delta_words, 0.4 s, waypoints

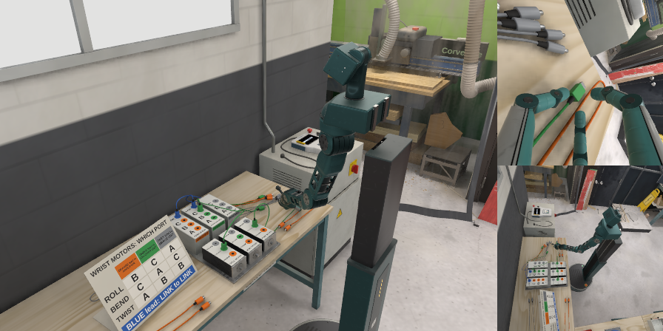R 241 1212 1769, 49 57 66, 86 -41 -29, 39, tips 0 -28 153, 24 14 152, -24 14 152. Base. Camera 1252, -1 48 88, 100 2 0

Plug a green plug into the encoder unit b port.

R right 2 down 8 away 2 close 1t500500500i500500500m500500500 B500500500
